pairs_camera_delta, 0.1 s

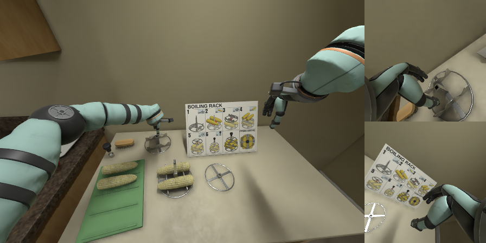R 266 -9 370, 0 80 60, 26 -58 77, 52, tips 13 7 104, 18 72 105, 3 71 105. L -144 51 695, 0 80 60, 32 57 -76, 52, tips 13 -7 105, 18 -71 106, 3 -72 105. Base. Camera 1444, 1 -80 -60

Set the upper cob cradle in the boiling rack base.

R: position x=+0 y=+0 z=-1 grip=+1 thumb thumb_x=+0 thumb_y=+0 thumb_z=+1 index index_x=+0 index_y=+0 index_z=+0 middle middle_x=+0 middle_y=+1 middle_z=+0 | L: position x=-6 y=+1 z=+25 rotation rx=+0.2 ry=-0.6 rz=+0.0 grip=+1 thumb thumb_x=+0 thumb_y=+0 thumb_z=+0 index index_x=+0 index_y=+0 index_z=+0 middle middle_x=+0 middle_y=+0 middle_z=+0 | base forward=+0 left=+0 turn_left=+0.0
